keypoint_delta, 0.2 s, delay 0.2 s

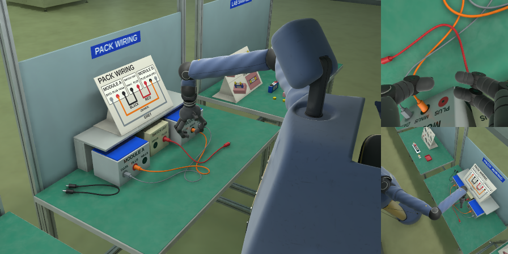R 13 1009 1817, 6 99 11, -94 9 -34, 34, tips 0 -29 159, 15 27 160, -15 27 160. Base. Camera 1124, 0 47 88, 100 -1 0

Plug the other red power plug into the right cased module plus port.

R593527524489506474493496527t500500500i500500500m500500500
